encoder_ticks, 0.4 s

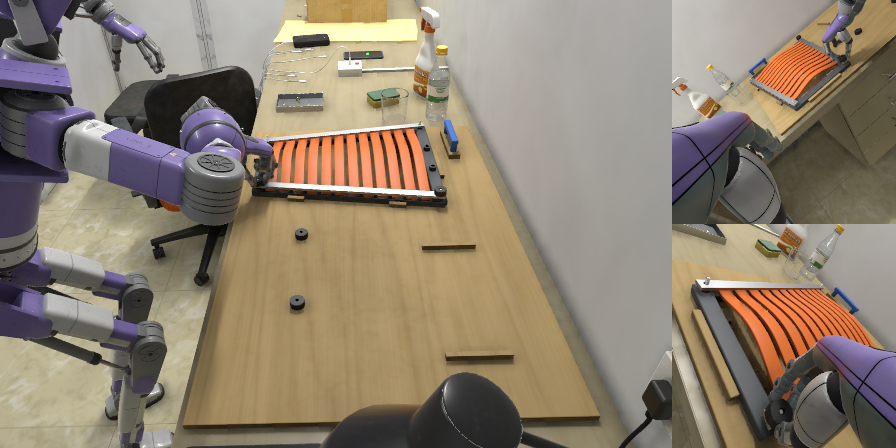R joints 102 46 -88 130 35 -80 79, 466 -79 824, 0 1 -100, 99 15 1, 14, tips 7 32 123, 27 60 125, 6 62 125, -10 42 56. L joints 98 127 -62 135 123 -53 -30, 297 362 984, 0 1 -100, -83 56 0, 96, tips 15 12 123, 21 -106 124, 4 -106 125, -13 -107 122. Torso joints 348. Base. Camera 192 -1105 1479, 33 72 -61, 90 -44 -3
3214,2566,1044,3522,2449,1136,2949,14,7,32,123,27,60,125,6,62,125,-10,42,56,3164,3498,1344,3583,3453,1447,1704,96,15,12,123,21,-106,124,4,-106,125,-13,-107,122,348,0,0,2048

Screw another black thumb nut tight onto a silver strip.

3214,2557,1045,3518,2450,1117,2961,0,20,51,117,22,50,122,5,51,121,-10,43,55,3164,3498,1344,3583,3453,1447,1705,96,15,12,123,21,-106,124,4,-106,125,-13,-107,122,348,0,0,2048
